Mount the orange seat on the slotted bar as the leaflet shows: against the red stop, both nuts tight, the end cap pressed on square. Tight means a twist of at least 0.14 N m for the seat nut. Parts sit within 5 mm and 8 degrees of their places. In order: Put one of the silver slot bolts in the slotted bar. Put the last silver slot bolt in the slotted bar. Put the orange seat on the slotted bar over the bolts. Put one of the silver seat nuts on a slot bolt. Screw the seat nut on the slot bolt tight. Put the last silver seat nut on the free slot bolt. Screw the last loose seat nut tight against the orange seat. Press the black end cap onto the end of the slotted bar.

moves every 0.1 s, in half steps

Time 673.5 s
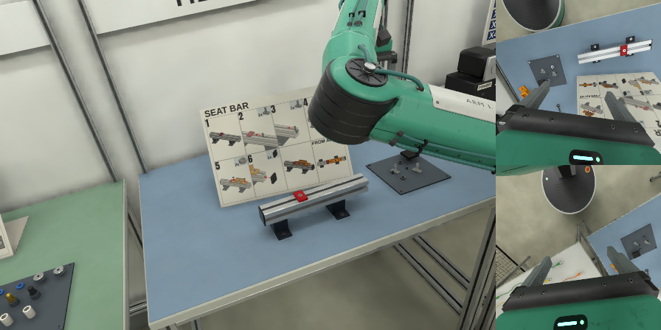C533 R682585423500600500400500505110e774538433 L559591451500600499400500506110e532553363

R502498497 L502498497
B500503502
B498510508
B496520516
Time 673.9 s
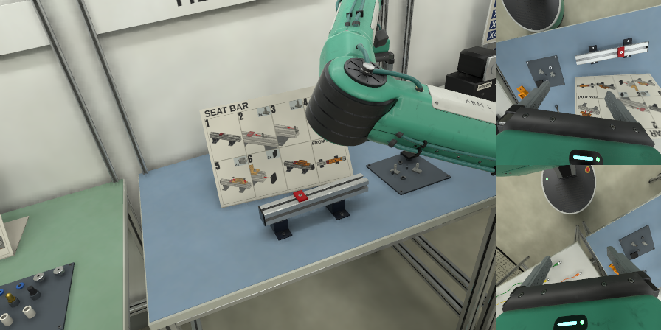C533 R678585423500600499400500504110e771538433 L556591448500600499400500505110e530554361

B494531523
B493540531
B491547537
B489553542
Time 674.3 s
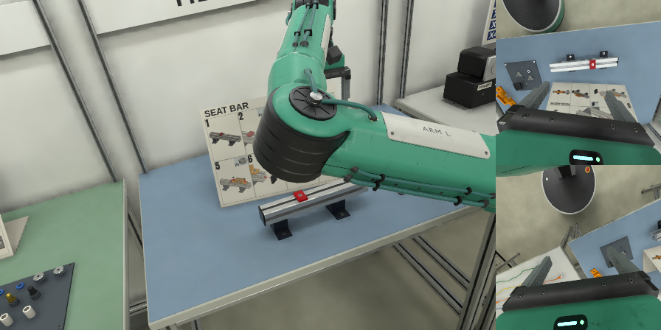C533 R650585419500600499400500494110e744538438 L525591432500600499400500495110e511554345

B488557544
B488561547
B488562548
B487561548
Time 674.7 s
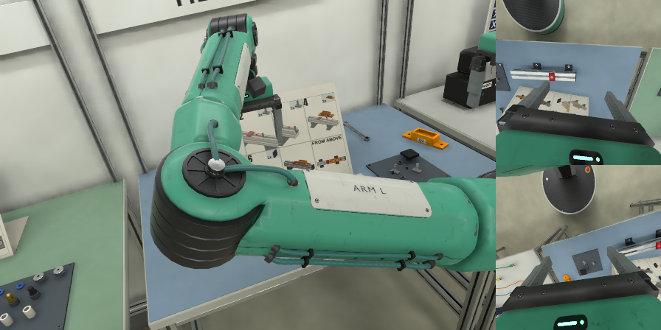C533 R611585408501600500402500479110e703538441 L486592403501600499402501480110e485554315

B488558546
B489554543
B490549538
B492541532
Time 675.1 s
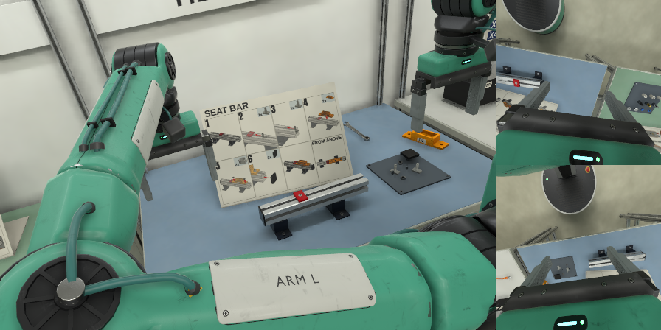C533 R583585396501600500405501468110e666538438 L459591376501600500405501469110e466553285

B494533526
R506500502 B496524519
B498514511
hold
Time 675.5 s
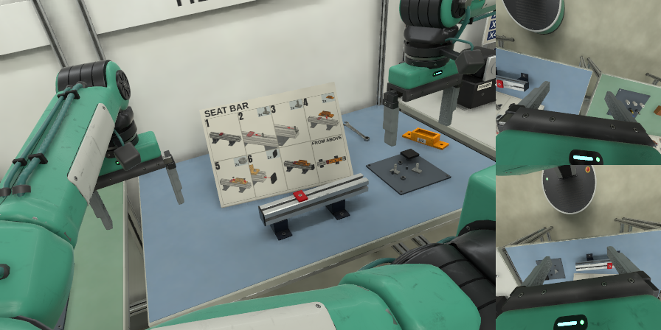C533 R568585388501600500407501462110e648538436 L445592361501600500407501463110e458553270

hold
R509508512500512500460 B500500500
R508522523500528500460
R509540544500548500460
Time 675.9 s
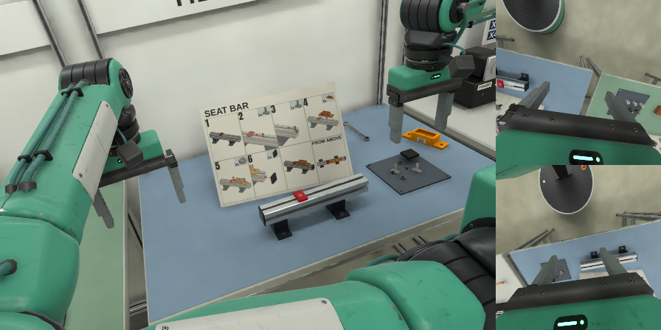C533 R569589392501600500403500477072e650539436 L446591361501600500407500463110e458553270

R518556566500568500460e546514512
R526566579502580501462e552514511
R528570583502584501500e549518511
R527570585502586501500e543520512
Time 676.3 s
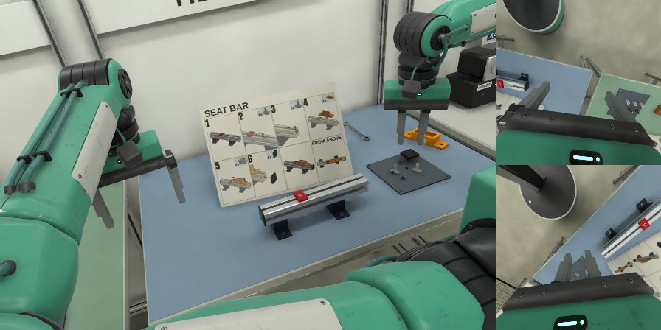C533 R574604410500600500407501538026e660542439 L446591361501600500407500463110e458553270

R524570585502588501500e539522511
R525570583502586501500e534524511
R525570583502586501500e530524510
R526572586502588501500e523524509
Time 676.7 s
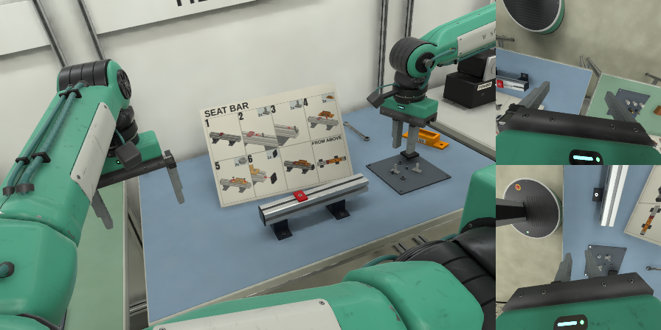C533 R579620429500600500452500588026e669547441 L446591361501600500407501463110e458554270

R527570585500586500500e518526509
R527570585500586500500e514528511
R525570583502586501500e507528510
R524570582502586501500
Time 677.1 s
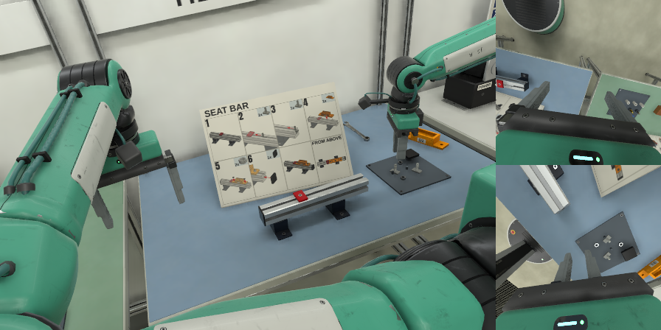C533 R584637448500600499517501599026e673553444 L446591361501600500407500463110e458554270

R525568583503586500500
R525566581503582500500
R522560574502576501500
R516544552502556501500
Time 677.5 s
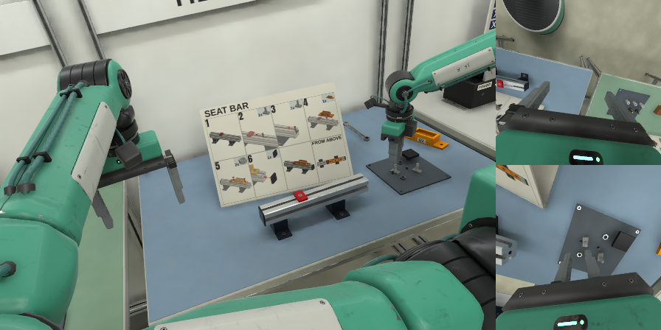C533 R588651466500600499570501572026e673561446 L446591361501600500407500463110e458554270

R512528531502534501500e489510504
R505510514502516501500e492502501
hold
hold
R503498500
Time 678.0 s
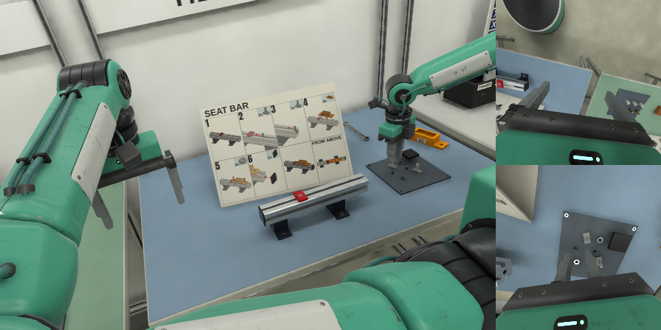C533 R589653468500600500577500564026e672562447 L446591361501600500407500463110e458554270

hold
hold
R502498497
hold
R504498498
